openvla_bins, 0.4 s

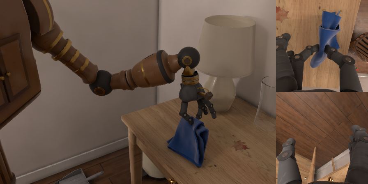R 10 478 585, 1 87 49, 27 -48 84, 126, tips 0 -75 145, 23 74 147, 0 74 147, -23 74 147. L 204 102 1002, 14 93 34, -87 28 -40, 4, tips 0 11 144, 23 -77 145, 0 -10 147, -23 -78 145. Camera 722, -1 -87 -49

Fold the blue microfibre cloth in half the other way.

128 128 128 128 128 128 255 128 128 128 128 128 128 128 128 128 128 128 128 82 118 96 106 136 117 0 128 128 128 128 128 128 128 128 128 128 128 128
